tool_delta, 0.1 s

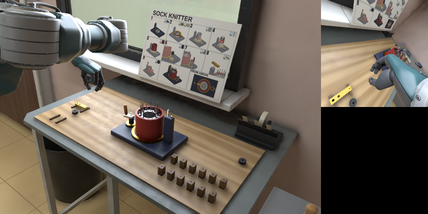R -257 500 1067, -1 100 -1, 99 0 -10, 18, tips 15 30 124, 24 63 126, 7 63 126, -10 40 66, -21 39 59. Base. Camera 636, 2 48 88, 100 -4 0

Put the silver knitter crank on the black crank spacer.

R513475506500501462499t500500500i500500500m500501500r500500500l500500499 B500500500
